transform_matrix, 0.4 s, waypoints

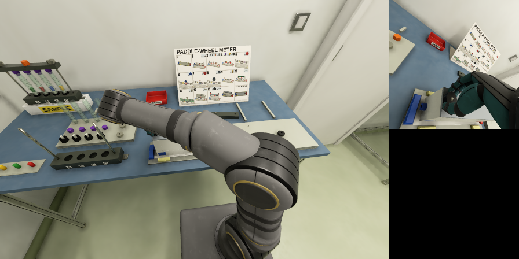R 391 252 138, -1 0 -100, 87 -49 -1, 22, tips 14 21 104, 20 55 105, 5 57 105. Base. Head -7 47. Camera 18 150 529, 68 -8 -73, -12 -99 0
matrix: 0.489 0.872 -0.007 0.391 0.872 -0.489 0.004 0.252 0.000 -0.008 -1.000 0.138; gripper: 0.022; thumb: 0.014 0.021 0.104; index: 0.020 0.055 0.105; middle: 0.005 0.057 0.105
base: 0.000 0.000 0.000
head: -0.119 0.822

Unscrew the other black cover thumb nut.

matrix: -0.460 0.888 -0.003 0.389 0.888 0.460 0.000 0.250 0.002 -0.003 -1.000 0.139; gripper: 0.007; thumb: 0.014 0.041 0.099; index: 0.019 0.045 0.103; middle: 0.005 0.047 0.102
